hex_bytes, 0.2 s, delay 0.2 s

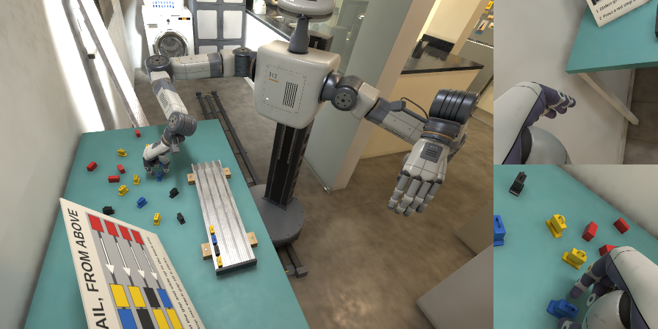R -282 632 656, 0 100 0, -99 0 -12, 14, tips 15 27 124, 15 67 126, 6 43 74, -10 40 66, -21 39 60. L 404 422 412, 0 100 0, 54 0 84, 96, tips 15 12 123, 21 -106 124, 4 -106 125, -13 -107 122, -28 -104 102. Base. Camera 663, 4 66 75, 100 -7 0

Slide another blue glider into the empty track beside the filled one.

800800800800800800FC780182080180E7C0802800800800800800800800800800800800800800800800000800800800800800800800800800800800800800800800800800800
